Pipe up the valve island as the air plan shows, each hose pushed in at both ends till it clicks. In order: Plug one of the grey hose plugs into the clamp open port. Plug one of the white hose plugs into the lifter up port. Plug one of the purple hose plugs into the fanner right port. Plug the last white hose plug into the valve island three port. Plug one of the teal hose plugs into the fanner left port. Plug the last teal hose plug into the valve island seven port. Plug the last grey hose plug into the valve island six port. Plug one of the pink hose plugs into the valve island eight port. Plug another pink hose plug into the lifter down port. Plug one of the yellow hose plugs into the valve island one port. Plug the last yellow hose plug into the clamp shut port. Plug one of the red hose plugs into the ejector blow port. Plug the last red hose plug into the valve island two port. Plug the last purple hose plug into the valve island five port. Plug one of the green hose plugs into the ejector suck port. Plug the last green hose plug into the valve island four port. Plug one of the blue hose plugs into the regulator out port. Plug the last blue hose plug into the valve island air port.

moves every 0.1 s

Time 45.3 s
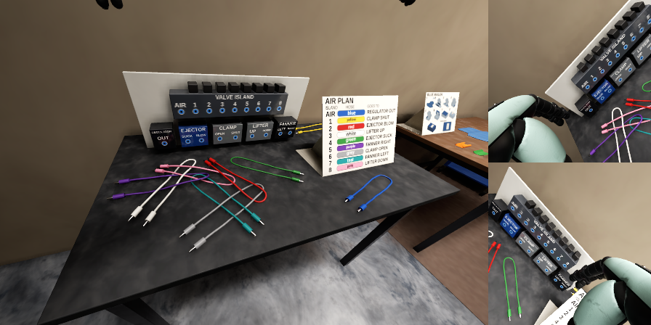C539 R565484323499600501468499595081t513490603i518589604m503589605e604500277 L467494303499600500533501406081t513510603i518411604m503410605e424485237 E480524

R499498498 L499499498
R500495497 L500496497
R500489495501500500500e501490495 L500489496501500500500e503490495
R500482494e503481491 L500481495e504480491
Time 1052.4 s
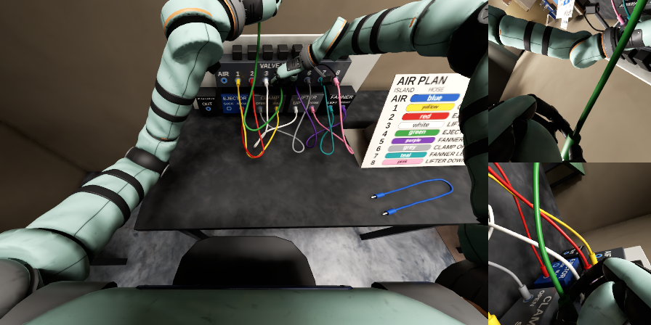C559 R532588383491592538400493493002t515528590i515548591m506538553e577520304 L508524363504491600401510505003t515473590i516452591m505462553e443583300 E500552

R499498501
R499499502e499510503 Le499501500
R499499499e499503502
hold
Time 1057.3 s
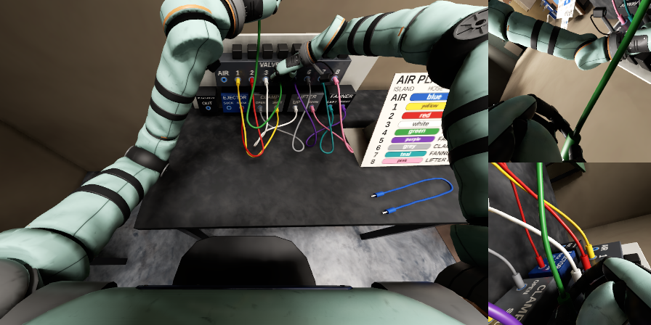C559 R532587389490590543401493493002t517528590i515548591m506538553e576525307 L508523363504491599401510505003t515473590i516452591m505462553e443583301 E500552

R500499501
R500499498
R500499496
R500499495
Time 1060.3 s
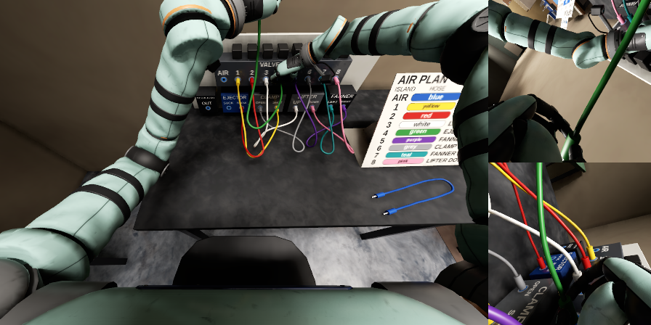C559 R532587386490590543401493493007t514525590i515551592m506538553e578522305 L508523362504491600401510505003t515473590i516452591m505462553e443582300 E500552

Rt500493500i499508499m500499504
Rt500496500i499506499m500500505
Rt500499500i499503500m500500505
Rt500501500m499500505
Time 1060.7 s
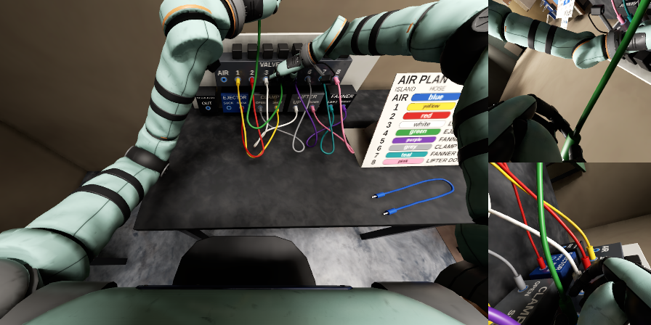C559 R532587386491590543401493493015t514520590i514558591m506537558e578522305 L508523362504491600401510505003t515473590i516452591m505462553e443582300 E500552

hold
Rm500499503
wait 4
R500499498
hold
hold
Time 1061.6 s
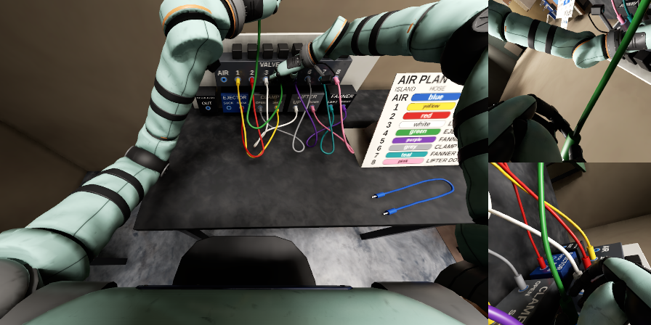C559 R532587386490590543401493493014t514521590i514558592m505536562e578523305 L508523362504491600401510505003t515473590i516452591m505462553e443582300 E500552

R499492494
R499486490
R500485490
R501486492
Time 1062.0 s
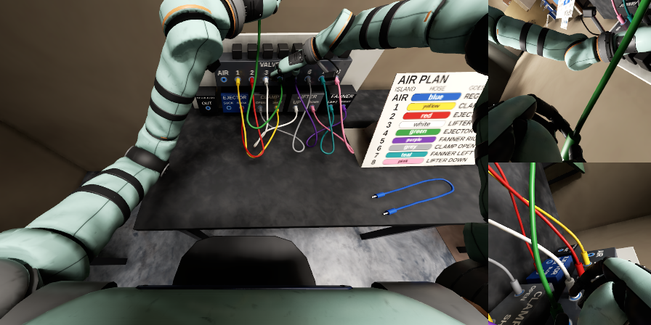C559 R533583383491590544400493493014t514521590i514558592m505536562e581518303 L508523362504491599401510505003t515473590i516452591m505462553e443582300 E500552

R500491496
hold
R499498499
hold
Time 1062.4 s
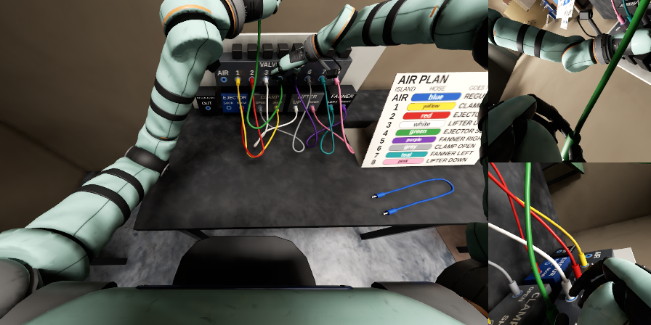C559 R533581383491590543401493493014t514521590i514558592m505536562e581517302 L508523362504491600401510505003t515473590i516452591m505462553e443582300 E500552

R500497497
R502490493500499500500
R505481489501498500500 L499499498
R508473482501498500500 L495504498
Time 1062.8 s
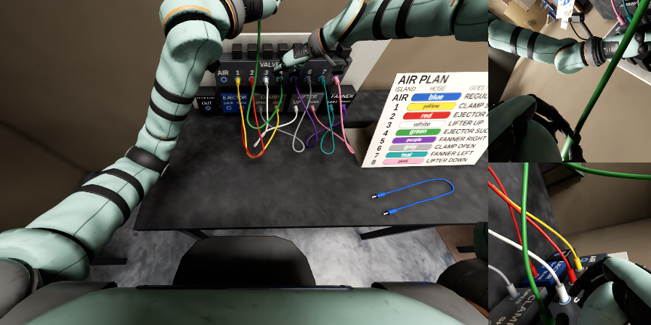C559 R534576380490589544401493491014t514521590i514558592m505536562e583513300 L508524362504491600401510505003t515473590i516452591m505462553e443583300 E500552

R509469475500497500500e519481483 L491511499t501492496i501506498
R509474469500496500500 L486518499500499500500
R508482465500494499500 L483524499
R507490462500490498500 L483526500500499500500
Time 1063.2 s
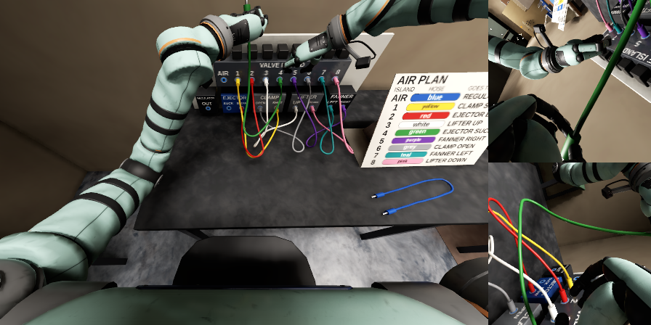C559 R538567366487589544402494483014t514521590i514558592m506536562e593504291 L502534363503491600401510504003t515472590i516451592m505462553e437589296 E500552

R506497462500485498500 L483526501
R505503461500483498500 L484526502500499500500
R504505460500483498500 L484526501
R504507462499485498500e517506489 L485527500500499501500e487517483
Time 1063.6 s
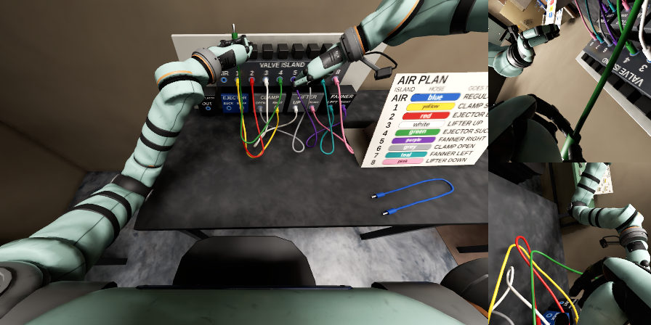C559 R540568349479589541408497460014t514521590i514558592m506536562e602503283 L495546363502491600401510503003t515472590i516451592m505462553e430597289 E500552

R503508467499488498500e515508492 L485527501i501507496
R502508475500491498500e509505495 L486527501497498499500
R500506483500494499500e504502498 L486527501495497499500
R500503490 L487527502494497499500
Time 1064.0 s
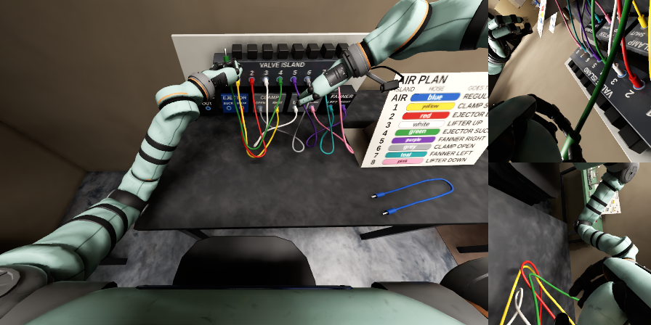C559 R541572340476589539413499450014t514521590i514558592m506536562e607505279 L489559365499496600401511499003t515472590i517451592m505462553e426603281 E500552

R500500496499499500500 L488527503494496499500
L489527503494496499500
R499498499 L489527502494497499500
L490524502495498499500
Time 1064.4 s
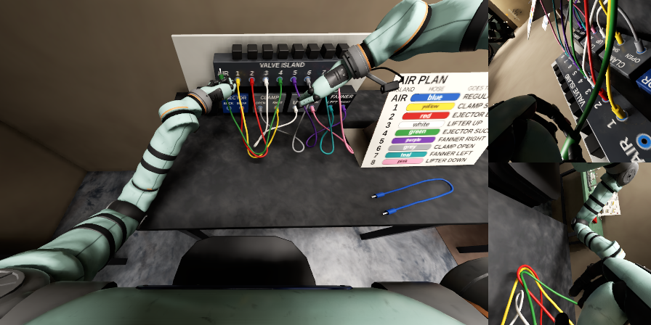C559 R541572340476589538414498449014t514521590i514558592m506536562e608505279 L484572366494505600401512493003t515472590i517451592m505462553e424608275 E500552

L492521502496498499500
L494516501496498499500t501493497i500507496
L496511500497498499500
L497506500
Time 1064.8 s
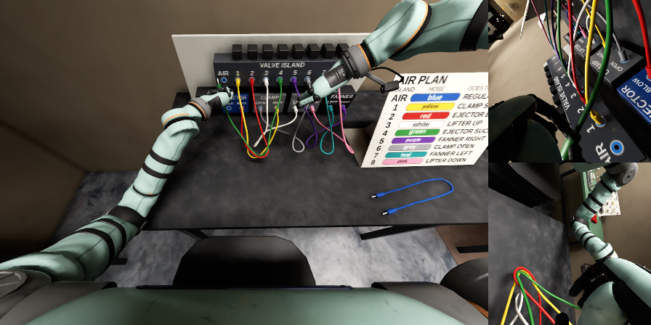C559 R541572340476589538414498449014t514521590i514558592m506536562e608505279 L482579367491510599401513490003t515472590i516451592m505462553e424610272 E500552

hold
hold
hold
L499503499498500500500
L499510500495500499500
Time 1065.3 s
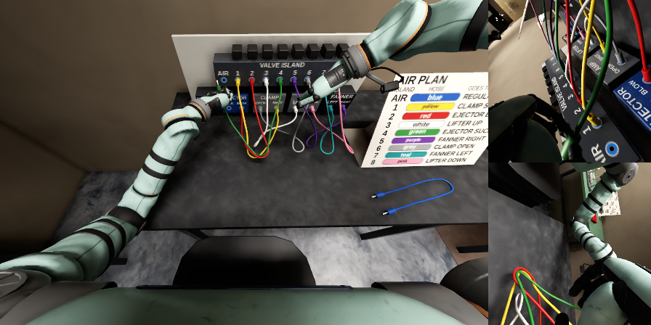C559 R541572340476589538414498449014t514521590i514558592m506536562e608505279 L481580367491511599401513490003t515472590i516451592m505462553e424610271 E500552

L499516501492500498500e504503499
L498519502490499497500
L498520503489499497500
L499520503488499497500
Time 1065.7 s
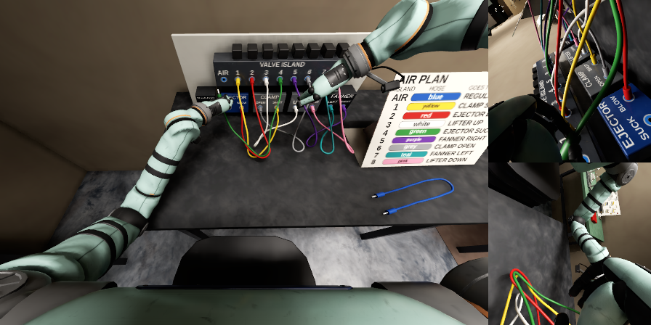C559 R541572340476589538414498449014t514521590i514558592m506536562e608505279 L481591369491528596402516486003t515472590i516451592m505462553e425611270 E500552

L499521502488499497500
L499521502488499497500
L499520502486501497500
L500519502485502498500
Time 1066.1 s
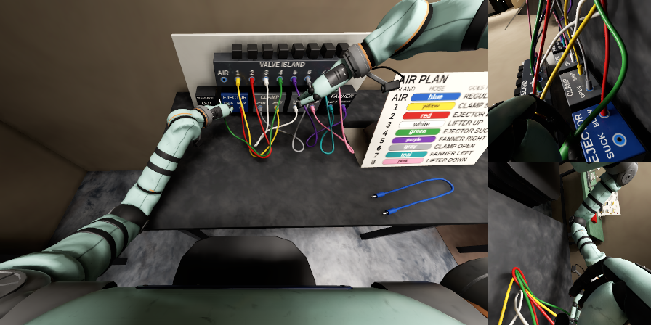C559 R541572340476589538414498449014t514521590i514558592m506536562e608505279 L481600370492545589403517483003t515472590i516451592m505462553e425610272 E500552

L501518502484503498500
L503516502484504497500
L504513501486504497500
L504510501488503498500e503493511
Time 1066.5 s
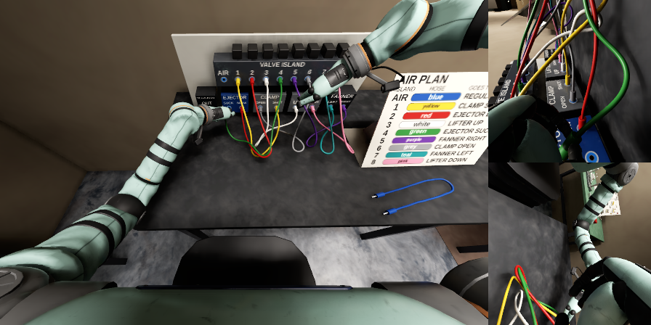C559 R541572339476589538414498449014t514521590i514558592m506536562e608505279 L482609371499566575403517484003t515472590i516451592m505462553e424606277 E500552

L503507500490502498500
L502504500493502499500
L501501500
L500499499499500500500
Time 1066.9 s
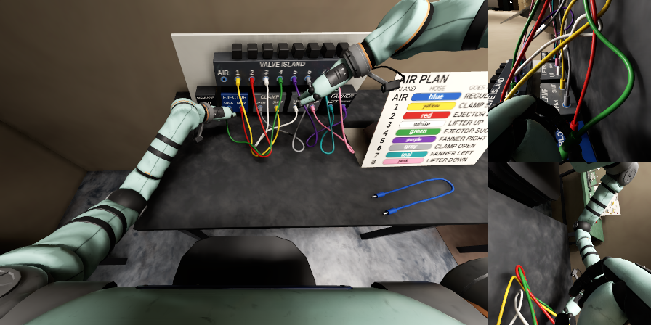C559 R541572339476589538414498449014t514521590i514558592m505536562e608504279 L483611371502572570403517485003t515472590i516451592m505462553e425604280 E500552

L500499498
hold
hold
hold
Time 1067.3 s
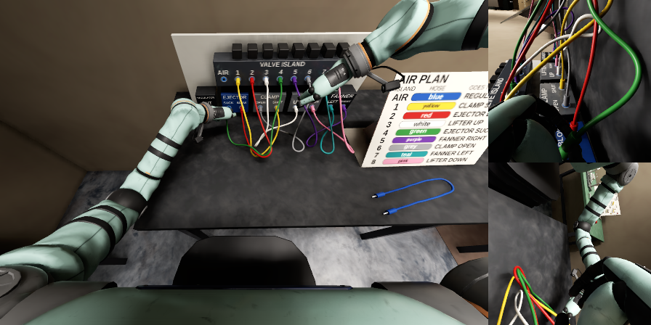C559 R541572339476589538414498449014t514521590i514558592m505536562e608504279 L483612371502572569403517485003t515472590i516451592m505462553e425604280 E500552

hold
hold
hold
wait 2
Lt502494498i501508495
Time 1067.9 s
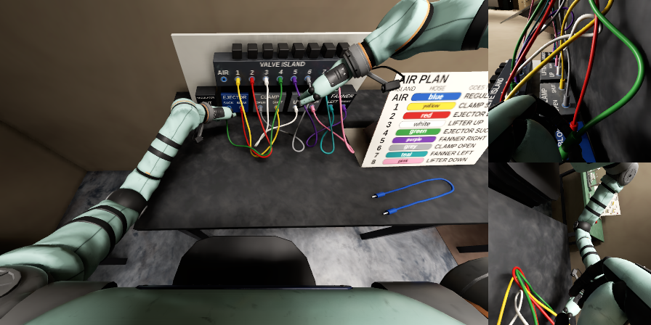C559 R541572339476589538414498449014t514521590i514558592m506536562e608504279 L483612371502572569403517485003t515472590i516451592m505462553e425604280 E500552

hold
hold
hold
hold
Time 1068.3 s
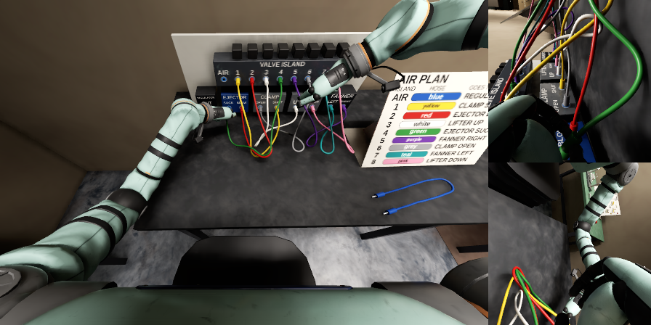C559 R541572339476589538414498449014t514521590i514558592m506536562e608504279 L483612371502572569403517485003t516473590i515452591m505462553e425604280 E500552

hold
hold
hold
hold
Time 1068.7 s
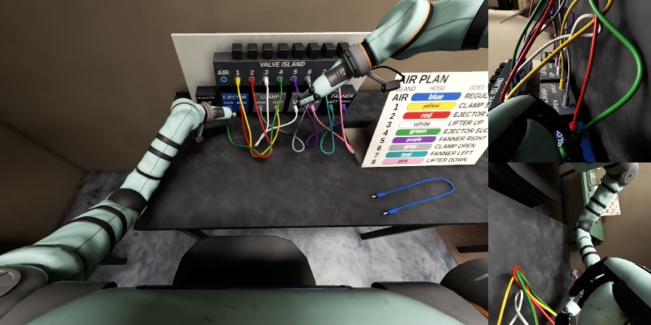C559 R541572339476589538414498449014t514521590i514558592m506536562e608504279 L483612371502572569403517485003t516473590i515452591m505462553e425604280 E500552

hold
L500500501500501502500
L500503503500502504500
L501505506501503506500
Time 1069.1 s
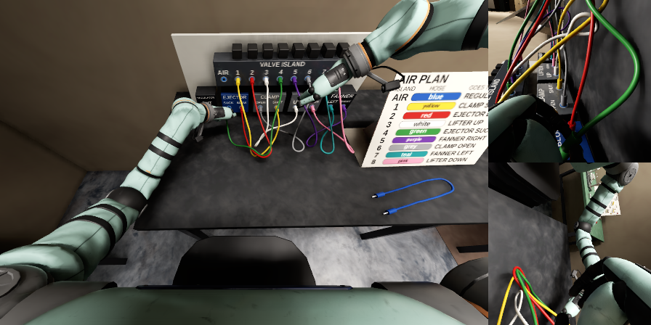C559 R541572339476589538414498449014t514521590i514558592m506536562e608504279 L484613372500572569402514486003t516473590i515452591m505462553e425603281 E500552

L502506508501504508500
L502507508501504509500t500492496
L502507508501504509500
L502506507501504508500i501507497
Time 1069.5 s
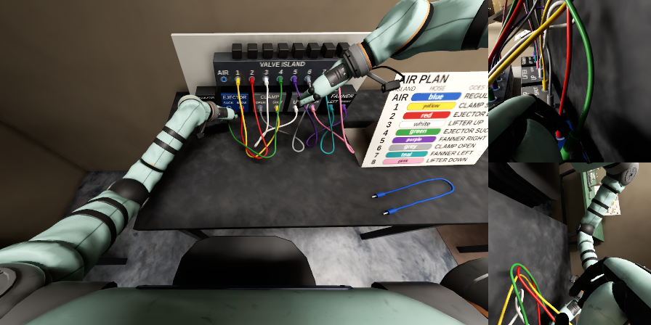C559 R541572339476589538414498449014t514521590i514558592m505536562e608504279 L484617376495571570400501492003t516473590i515452591m505462553e427600285 E500552

L502504506501503507500i501508496
L501502504501502505500t500493497i501507496
L500502502500502504500
L500501501
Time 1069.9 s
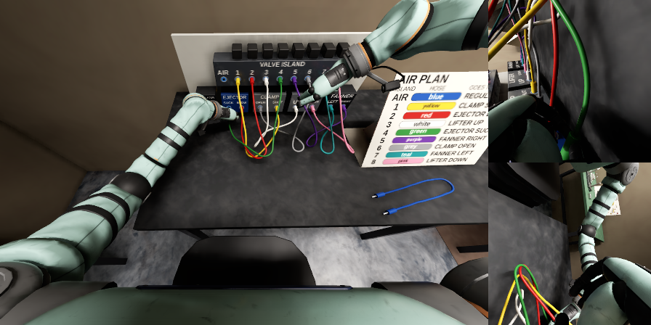C559 R541572339476589538414498449014t514521590i514558592m506536562e608504279 L485619378492570571400492497003t516473590i515452591m505462553e428597288 E500552

hold
hold
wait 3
L499497499496500500500
L500497499492501499500
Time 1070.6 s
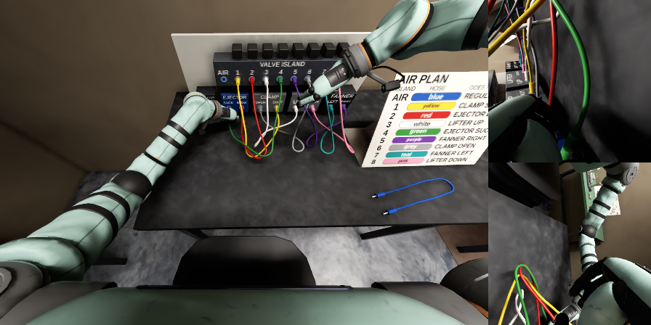C559 R541572339476589538414498449014t514521590i514558592m505536562e608504279 L485619379492571570400492497003t516473590i515452591m505462553e429596289 E500552

L500497500488501499500
L500496501485501499500
L501495501483501498500
L501495500484501498500
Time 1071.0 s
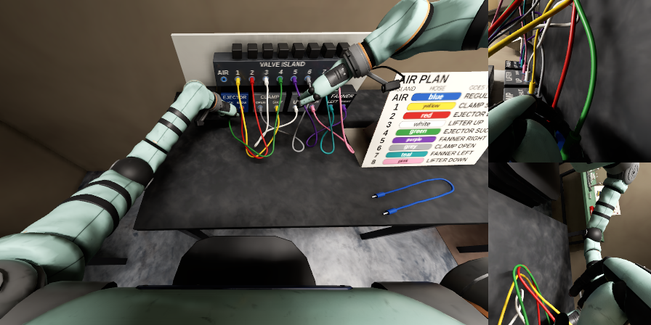C559 R541572339476589538414498449014t514521590i514558592m506536562e608504279 L486618379495585552400494500003t516473590i515452591m505462553e432589295 E500552

L500496499488501499500t500491496i502509495
L500496499492500499500t499493497i501507496
hold
L499498499499500500500
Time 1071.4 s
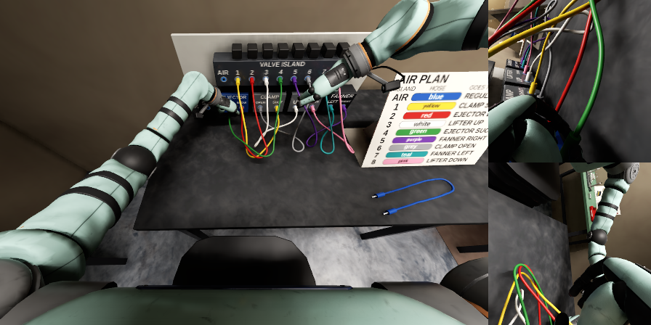C559 R541572339476589538414498449014t514521590i514558592m506536562e608504279 L486618379496591540400495501003t515473590i515452591m505462553e435584299 E500552

Lt500493497
hold
hold
L499499500
L498499501
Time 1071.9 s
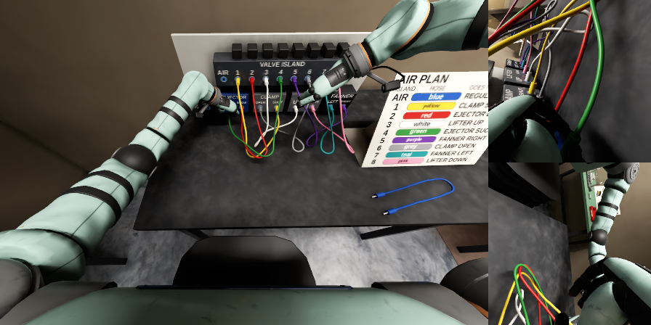C559 R541572339476589538414498449014t514521590i514558592m506536562e608504279 L486618379496592540400495502003t515473590i515452591m505462553e435583299 E500552

L498499501
L499498501
L499498501
hold
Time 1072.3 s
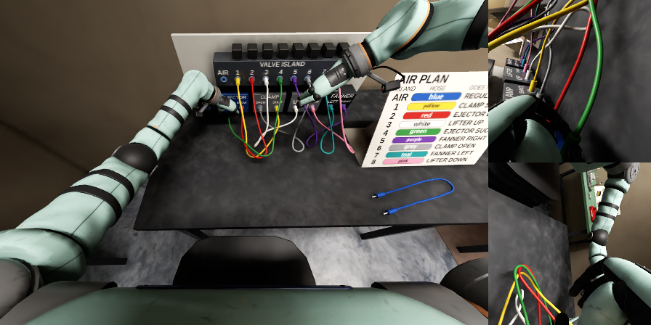C559 R541572339476589538414498449014t514521590i514558592m506536562e608504279 L485618380496592540400495502003t515473590i515452591m505462553e436583300 E500552

hold
hold
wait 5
L499498500
L499498501
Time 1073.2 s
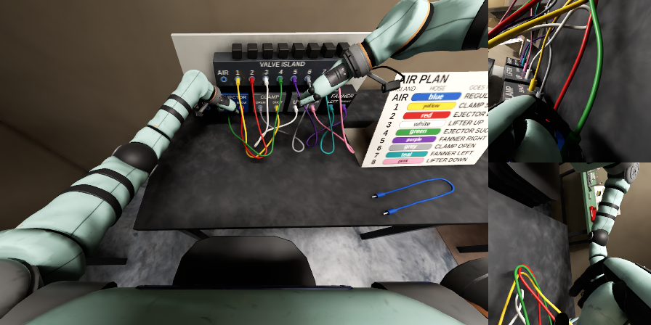C559 R541572339476589538414498449014t514521590i514558592m506536562e608504279 L485618381496592540400495502003t515473590i515452591m505462553e436582300 E500552

L500498502
L499498501
L499498501
hold
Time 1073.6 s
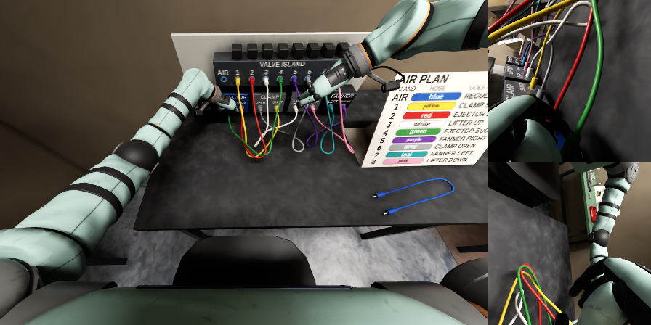C559 R541572339476589538414498449014t514521590i514558592m505536562e608504279 L485618382496592540400495502003t515473590i515452591m505462553e437581300 E500552

L500498500
L500498501
hold
L499498500t500492497i502508496
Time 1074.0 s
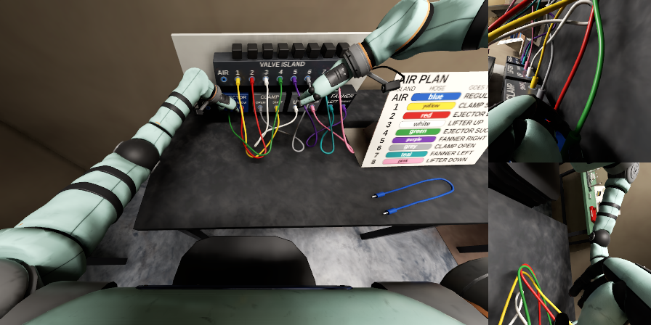C559 R541572339476589538414498449014t514521590i514558592m505536562e608504279 L485618383496592540400495502003t515473590i515452591m505462553e438580301 E500552

L499498500t500490496i502510495
Lt500489495i502511493
Lt500487494i502512492
Lt501486493i502514491
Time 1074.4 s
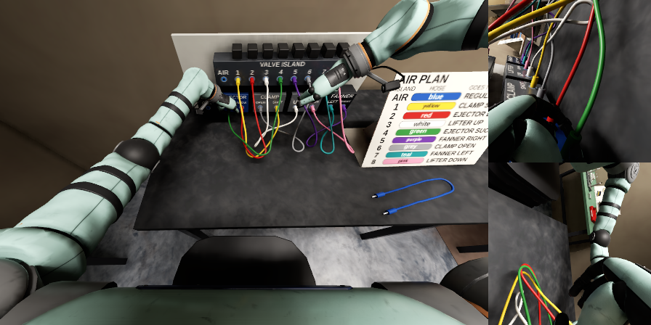C559 R541572339476589538414498449014t514521590i514558592m506536562e608504279 L485618383496592540400495502003t516473590i517452591m505462553e438580301 E500552

Lt501484491i501515490
L500498500501500500500t501484492
L499498501502500500500
L498498502502500500500
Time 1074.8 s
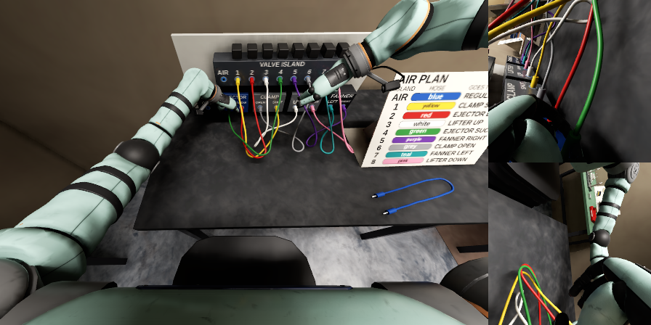C559 R541572339476589538414498449014t514521590i514558592m505536562e608504279 L485618383496591542400495502003t516472590i516452591m505462553e438580301 E500552

L498498503502500500500
L499498503502500500500
L499498502503500500500
L499498503
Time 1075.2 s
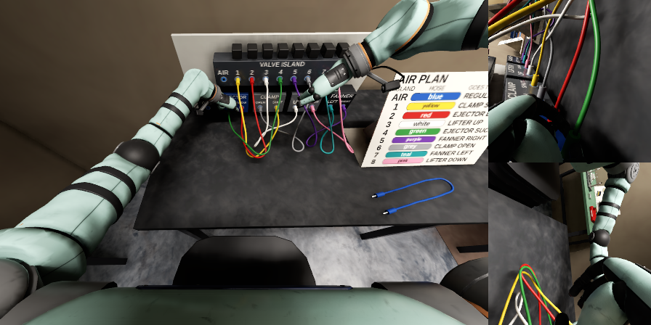C559 R541571340476589538414498449014t514521590i514558592m506536562e608505279 L485618385496589545400495501003t516472590i516452591m505462553e438581301 E500552

L499498504502500499500
L499498504502500499500
L499498505502500500500
L499498506
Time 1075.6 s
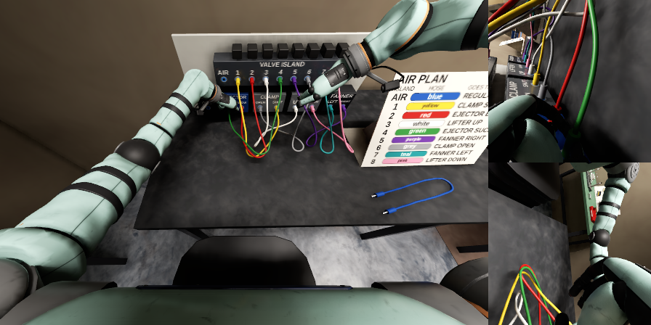C559 R541571340476589538414498449014t514521590i514558592m505536562e607505280 L485618386496588547400495502003t517472590i516452591m505462553e438581302 E500552

L498498506501500500500
L498499505
L499499504501500500500
L498498505
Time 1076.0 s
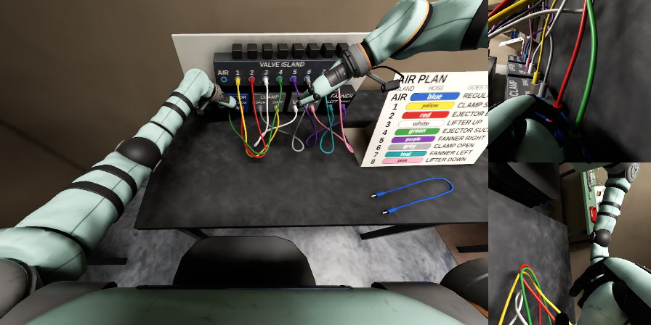C559 R541571340476589538414498449014t514521590i514558592m506536562e607505280 L485618387497588548400495502003t518472590i516452591m505462553e439580303 E500552

hold
hold
hold
L499499503
L499499501
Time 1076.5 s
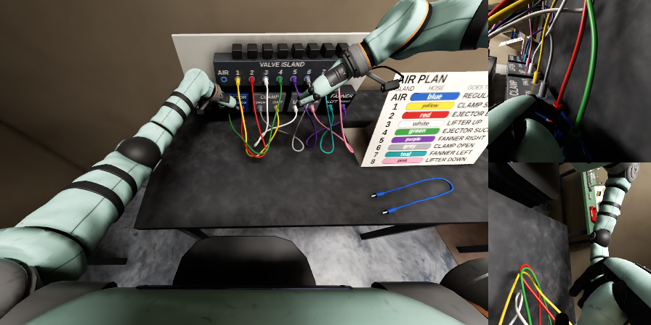C559 R541571340476589538414498449014t514521590i514558592m505536562e607505280 L485618388497588548400495502003t518472590i516452591m505462553e439579303 E500552

L499499498
L499499495
L499499493
L499498493
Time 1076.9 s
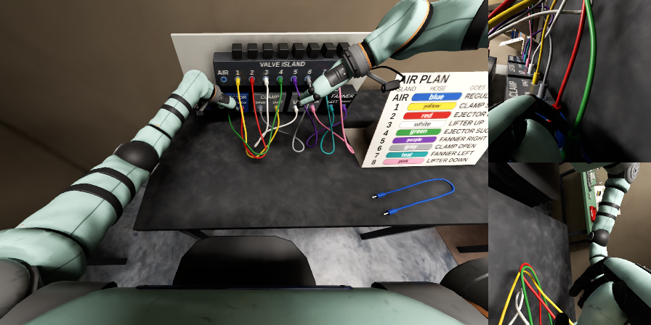C559 R541572339476589538414498449014t514521590i514558592m505536562e608504278 L485618385496588548400495502003t515472590i516452592m505462553e437581300 E500552

L499498493
hold
hold
hold
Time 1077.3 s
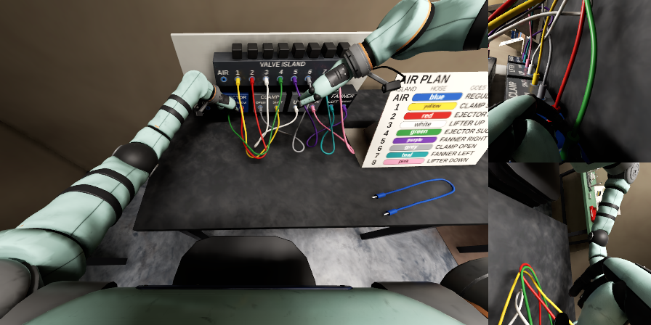C559 R541572339476589538414498449014t514521590i514558592m506536562e608504278 L485618384496588548400495502002t514472590i516452592m505462553e436582299 E500552

Lt503484491
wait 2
L499497497
hold
L500498497
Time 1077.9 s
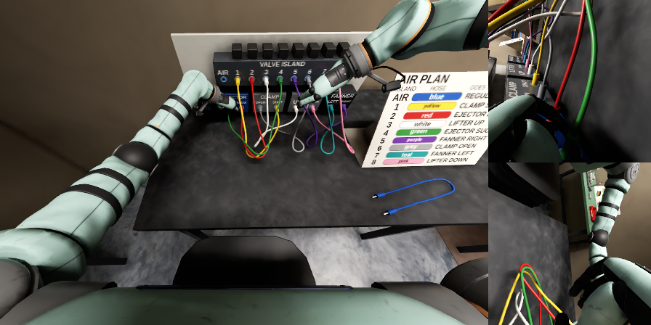C559 R541572339476589538414498449014t514521590i514558592m506536562e608504278 L485618384496588548400495502002t515472590i516452592m505462553e436582299 E500552

L500498497
L499498498
hold
hold
Lt503485491
L499498498
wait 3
Lt502488494i502513492
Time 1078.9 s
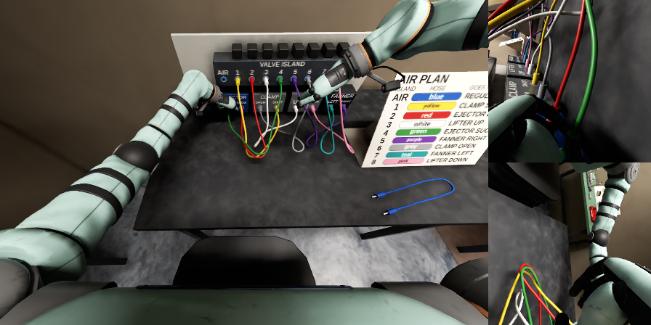C559 R541572339476589538414498449014t514521590i514558592m506536562e608504278 L485618385496588548400495502003t516472590i516451592m505462553e437582300 E500552

Lt501495498i501505497
Lt500501500i500499500
Lt500501500
Lt500502500i500499500
Lt500502500i500498499
Lt499505500i499494499m500500501
Lt499506501i499491499m500501504
